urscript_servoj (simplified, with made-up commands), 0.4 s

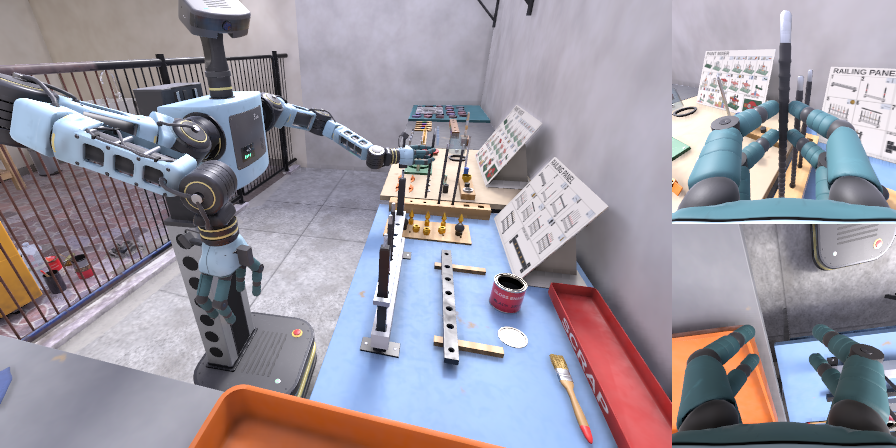R joints 43 126 -58 129 105 -67 -71, 272 -458 222, 0 0 -100, 18 98 0, 59, tips 19 -38 131, 19 37 131, -19 37 131, -19 -37 131. L joints 53 64 -76 97 151 57 19, 649 418 253, 93 37 -2, 37 -93 -3, 7, tips 19 11 130, 19 -12 131, -19 -13 131, -19 11 132. Torso joints 692. Base. Camera 557 -865 618, -20 86 -47, 98 21 -3
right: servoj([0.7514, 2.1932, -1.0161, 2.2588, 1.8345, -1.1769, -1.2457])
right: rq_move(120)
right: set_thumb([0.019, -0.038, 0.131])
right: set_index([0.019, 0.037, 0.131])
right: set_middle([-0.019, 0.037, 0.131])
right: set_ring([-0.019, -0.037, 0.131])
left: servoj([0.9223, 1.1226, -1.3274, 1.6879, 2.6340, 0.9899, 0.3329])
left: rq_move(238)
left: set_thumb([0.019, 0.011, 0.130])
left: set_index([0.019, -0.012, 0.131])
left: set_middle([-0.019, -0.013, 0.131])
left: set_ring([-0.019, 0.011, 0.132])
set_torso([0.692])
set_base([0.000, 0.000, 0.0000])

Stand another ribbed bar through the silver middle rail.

right: servoj([0.7522, 2.1949, -1.0176, 2.2596, 1.8348, -1.1757, -1.2468])
right: set_index([0.019, 0.038, 0.131])
right: set_middle([-0.019, 0.038, 0.131])
right: set_ring([-0.019, -0.038, 0.131])
left: servoj([0.9422, 1.1533, -1.3129, 1.7386, 2.6747, 0.9881, 0.2900])
left: rq_move(255)
left: set_thumb([0.019, 0.009, 0.129])
left: set_index([0.019, -0.006, 0.129])
left: set_middle([-0.019, -0.006, 0.129])
left: set_ring([-0.019, 0.003, 0.129])
set_base([0.000, 0.000, 0.0004])
